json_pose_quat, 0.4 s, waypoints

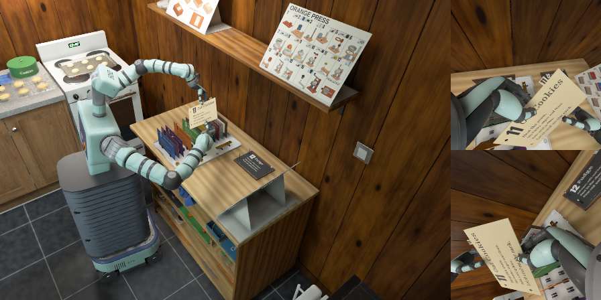R 586 -142 283, 7 98 20, 78 7 -62, 0, tips 13 36 104, 18 44 105, 3 44 105. L 612 -40 340, -20 -73 -65, -81 -25 53, 10, tips 12 -28 104, 17 -51 105, 3 -51 105. Base. Camera -42 -1529 1391, 36 67 -65, 89 -45 3
{"right": {"position": [0.586, -0.142, 0.283], "rotation": [0.689, -0.581, -0.251, -0.354], "gripper": 0.000, "thumb": [0.013, 0.036, 0.104], "index": [0.018, 0.044, 0.105], "middle": [0.003, 0.044, 0.105]}, "left": {"position": [0.612, -0.040, 0.340], "rotation": [0.403, 0.784, -0.459, 0.109], "gripper": 0.010, "thumb": [0.012, -0.028, 0.104], "index": [0.017, -0.051, 0.105], "middle": [0.003, -0.051, 0.105]}, "base": [0.000, 0.000, 0.000]}

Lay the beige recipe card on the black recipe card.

{"right": {"position": [0.597, -0.173, 0.271], "rotation": [0.685, -0.598, -0.210, -0.359], "thumb": [0.016, 0.061, 0.090], "index": [0.016, 0.027, 0.096], "middle": [0.004, 0.035, 0.100]}, "left": {"position": [0.620, -0.017, 0.347], "rotation": [0.377, 0.788, -0.475, 0.107], "gripper": 0.011, "thumb": [0.013, -0.028, 0.104]}}
